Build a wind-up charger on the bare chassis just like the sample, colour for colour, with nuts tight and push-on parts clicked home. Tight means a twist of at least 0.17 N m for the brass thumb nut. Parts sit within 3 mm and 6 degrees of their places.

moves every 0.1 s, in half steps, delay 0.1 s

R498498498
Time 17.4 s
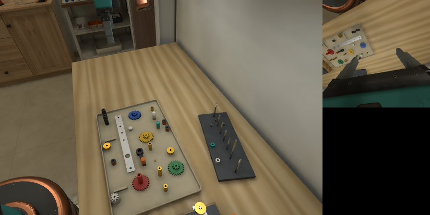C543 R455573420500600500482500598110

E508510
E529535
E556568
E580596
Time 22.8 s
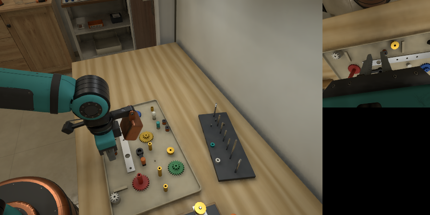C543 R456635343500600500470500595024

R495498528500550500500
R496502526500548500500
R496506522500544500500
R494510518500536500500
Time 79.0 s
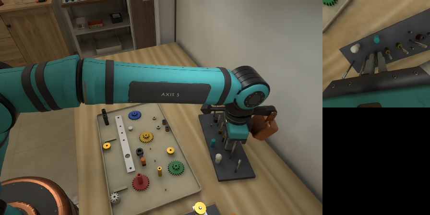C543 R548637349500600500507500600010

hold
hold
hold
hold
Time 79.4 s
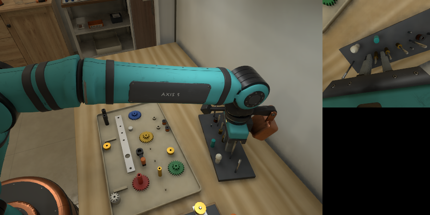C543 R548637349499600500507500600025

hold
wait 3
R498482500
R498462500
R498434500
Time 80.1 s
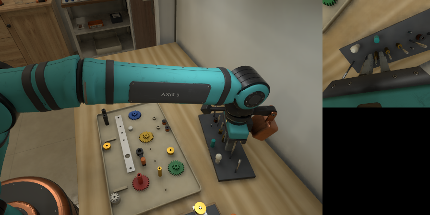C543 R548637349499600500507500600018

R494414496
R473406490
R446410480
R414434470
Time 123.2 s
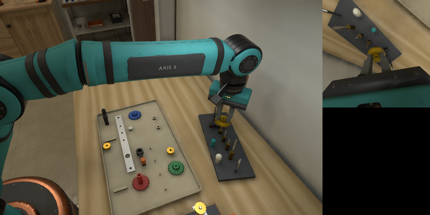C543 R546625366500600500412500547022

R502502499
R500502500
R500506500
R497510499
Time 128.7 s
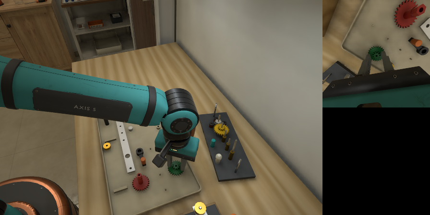C543 R507641334500600500406500533031

hold
hold
R500498500500500500469
hold
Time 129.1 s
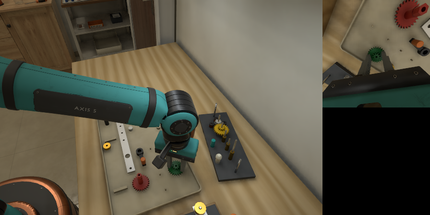C543 R506642334500600500406500533031

hold
hold
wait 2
R498482501
R501464504
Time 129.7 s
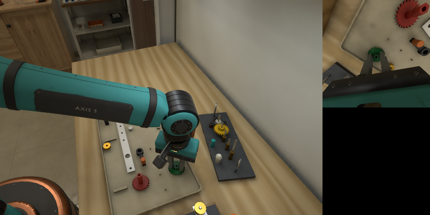C543 R507642334499600500406499533022

R512436511500502500500
R530420519500504500500
R556416531500506500500
R578422544500506500500
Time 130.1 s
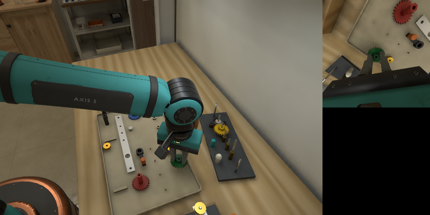C543 R509633336500600500406500534022

R595436556500506500500
R605450563500506500500
R612462568500506500500
R617470567499506498500
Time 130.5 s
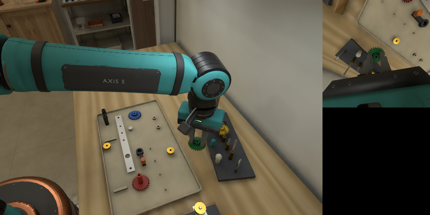C543 R527622345499600500407499538022

R613482566499506498500
R602496561500506500500
R576514546
R552526529
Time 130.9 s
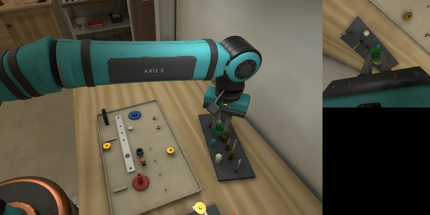C543 R543621355499600500409499541022

R527524516
hold
hold
hold
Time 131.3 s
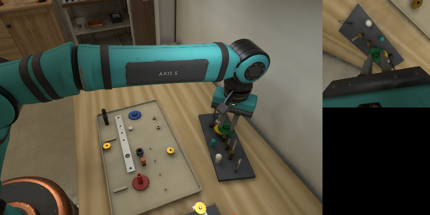C543 R547624357499600500409499541022

hold
R499502498
R500506496499502498500
R501512497
R499514498
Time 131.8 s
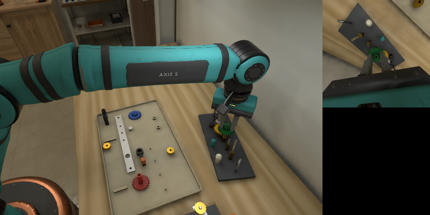C543 R547625357499600500409499541022

R500512500
hold
hold
hold
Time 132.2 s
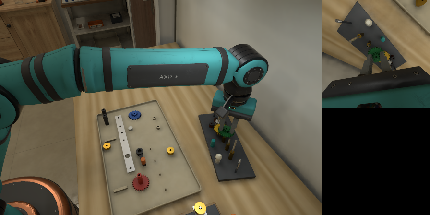C543 R547627357499600499409500542022

hold
R496508500
R496520500
R496526500
R497526499
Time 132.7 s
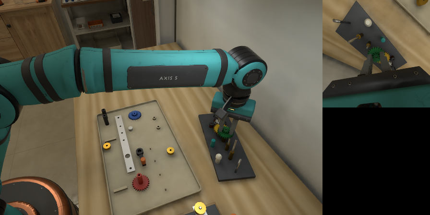C543 R547629357500600499409500542022

R497522499
R496518500
R496512500
hold
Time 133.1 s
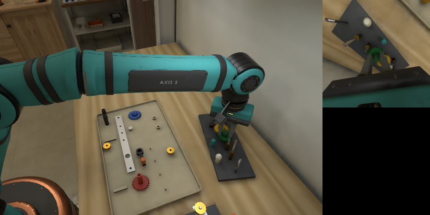C543 R547633357500600499409500542022

hold
hold
R496500500501500502515
R496500500501500502507
hold
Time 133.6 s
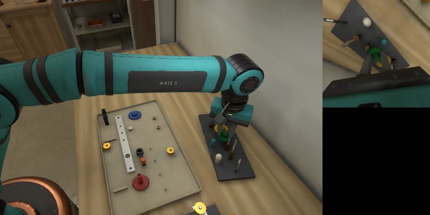C543 R547634357500600500409500542035

hold
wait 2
R500480500
R498460501
R482438508
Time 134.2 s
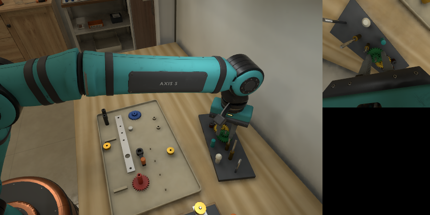C543 R547633357499600500409499542029

R460428518
R425438533500504500500
R397458545500506500504
R379480552500508500500
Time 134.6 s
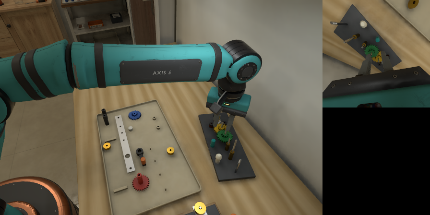C543 R542624360499600500409499542029

R371494555500508500500
R368502558500508500500
R365506562500508500500
R363508562500508500500
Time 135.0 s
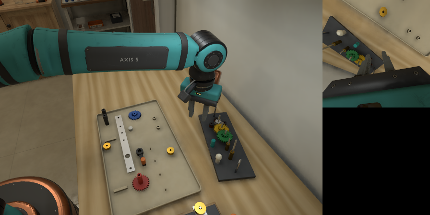C543 R523622368500600500411500546033

R360508564500508500500
R361508563501508502503
R361508562501508502500
R362514561503508501495
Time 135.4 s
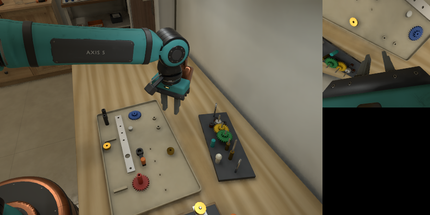C543 R501624379500600499413500550036

R364522560502508499500
R371536553
R388548547501506502500
R418556531501504502500
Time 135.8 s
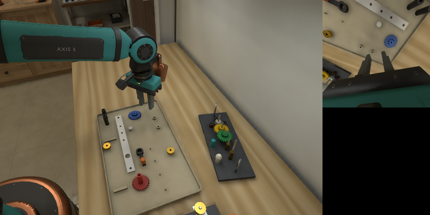C543 R480627388500600500416501554031

R450554518
R474538508
hold
R496506501
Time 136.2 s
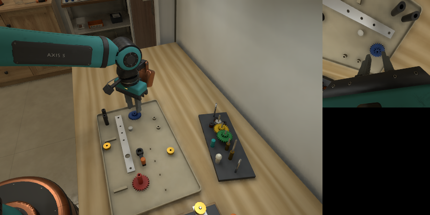C543 R469636393500600500416500555031

hold
hold
hold
hold
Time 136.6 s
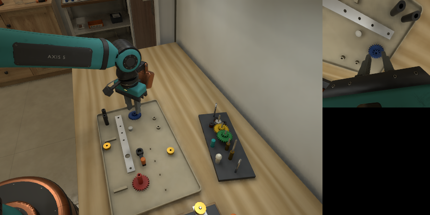C543 R469637393500600500416500555031

hold
hold
R499496496
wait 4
R497508499
R496516498
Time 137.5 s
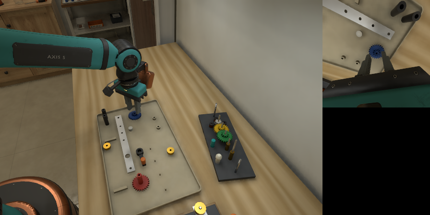C543 R469637393500600500416500555031

R496522498
R498522497
R498518497
R498512497
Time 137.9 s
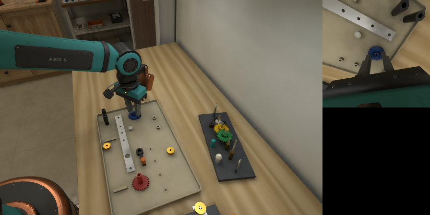C543 R469640393499600500416500555031

hold
hold
hold
R499498498500500500469
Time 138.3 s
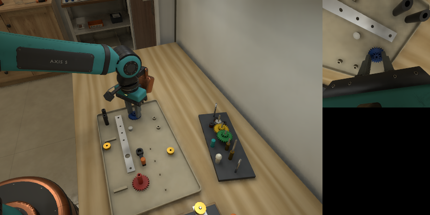C543 R469642392500600500416500555031

hold
hold
hold
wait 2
R501478497
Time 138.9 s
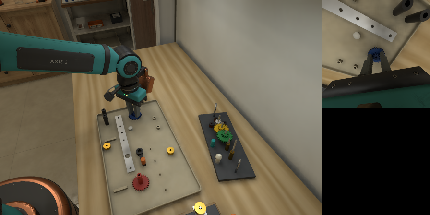C543 R469642392499600500416500555022

R504458495
R522432486
R546418475
R578422458500502500500
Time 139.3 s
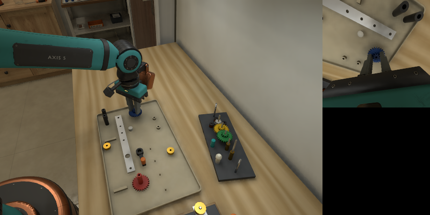C543 R470636391500600500416500555022

R603434446
R622452434
R631466426
R632474421
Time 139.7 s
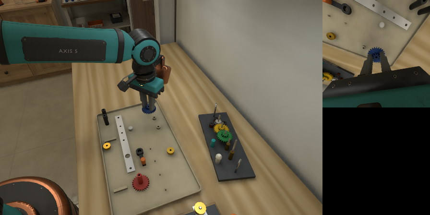C543 R489625382499600500417499556022

R631478419
R627480419
R625480421499502498500
R627482424
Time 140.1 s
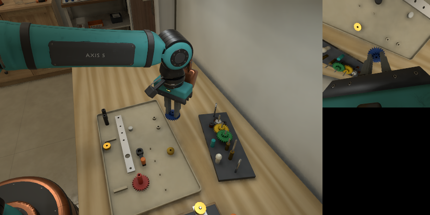C543 R508622371499600500417499556022

R631484426
R632488431
R632492434
R623500435
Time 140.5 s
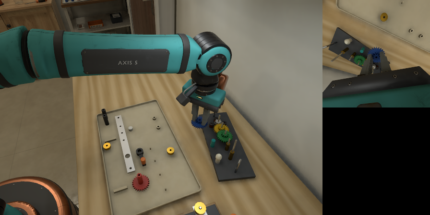C543 R529620360499600500417499556022

R611510439
R584522449
R557528466
R530522480
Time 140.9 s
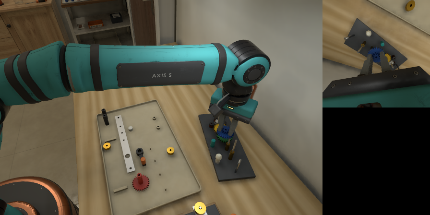C543 R547623350499600500417499556022

R512510492
hold
R500500500500502500500
hold
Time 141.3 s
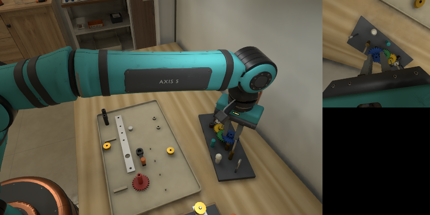C543 R548625349500600500417500556022

hold
R498500497
R497500495
R497502495
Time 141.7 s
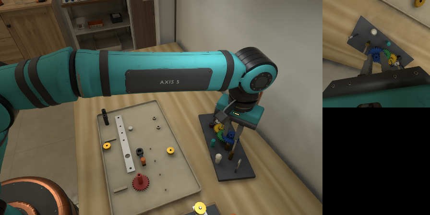C543 R548625349499600500418500557022

R498502497
R496506498
R496510498
hold
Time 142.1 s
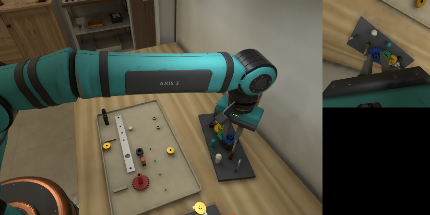C543 R548626348499600500418500557022

hold
R499500498
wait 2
R499506498
R500516500
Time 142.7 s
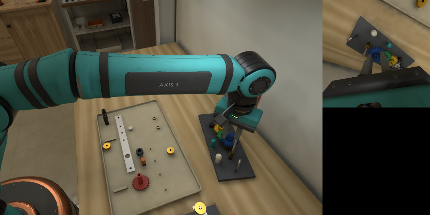C543 R548627348499600500418499557022

R500522497
R500522497
R500518497
R502516499
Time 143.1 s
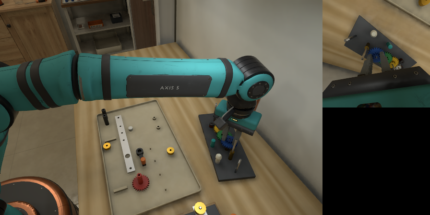C543 R548631348499600500418499557022

hold
hold
hold
R502502499499500498514
R502502499499500498507
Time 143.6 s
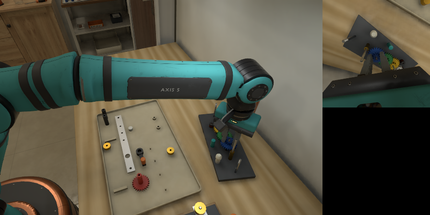C543 R548632348499600500418499557022

hold
R497498500
hold
hold
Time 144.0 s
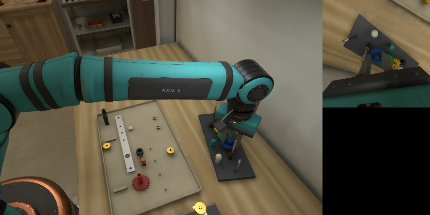C543 R549632348499600500418500557029

hold
R497478500
R497456500
R497424500
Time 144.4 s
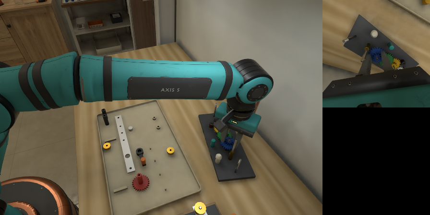C543 R548631348500600499418500557029

R492400499
R470392492
R442398480500500500503
R407428465
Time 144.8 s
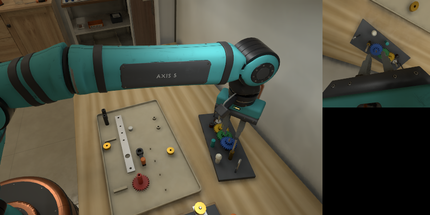C543 R546617348500600499418500557029

R381460456500500500491
R366490452
R362504450
R360510449
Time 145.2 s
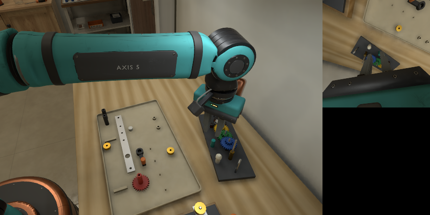C543 R529611341500600500418500557023

R361512448
R360512446
R363512444
R365522446
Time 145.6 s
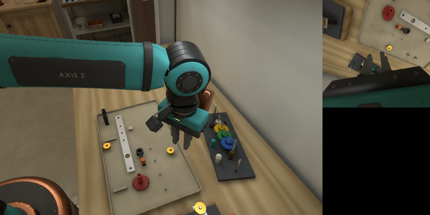C543 R507613333500600500418500557023

R368534451
R383552457
R403562463
R433566474
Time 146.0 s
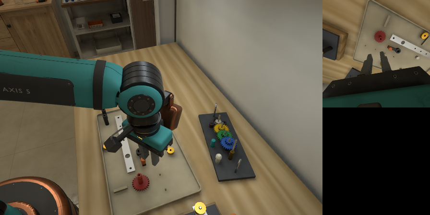C543 R487619325500600500418500557023

R457558484
R477540492
hold
hold
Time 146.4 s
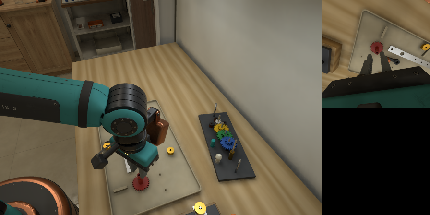C543 R480628322500600500418500557023

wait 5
R498498501
hold
hold
R497510502
R495520503
R495534503
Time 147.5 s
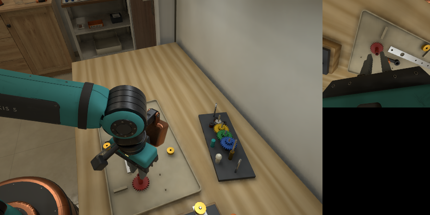C543 R480629322500600499418500557023

R497542502
R498542501
R498538501
R497528500
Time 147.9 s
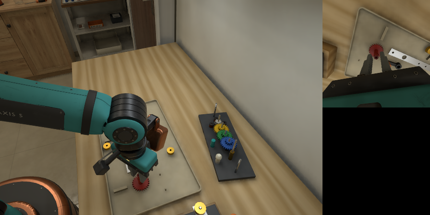C543 R480635322499600499418500557023

R497518500
hold
hold
hold
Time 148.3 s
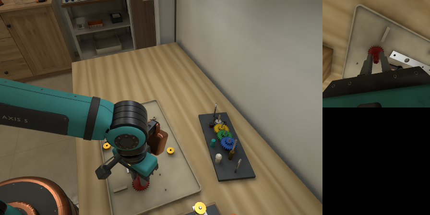C543 R479639322499600499418500557023

R498498501500500500477
hold
hold
hold
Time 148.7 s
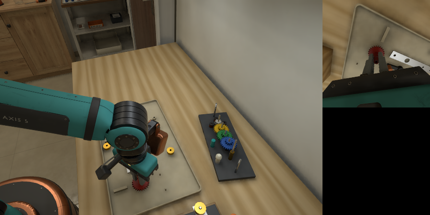C543 R479639323499600499418500557013

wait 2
R500482500
R504462502
R519436506502498499500
R539416514
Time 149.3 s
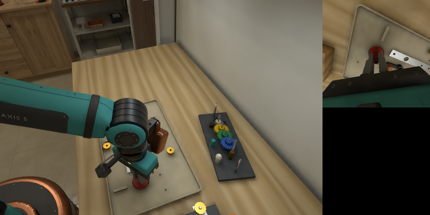C543 R480636323500600499418500557013

R567412519
R590416525
R609428527
R620438530500498500500
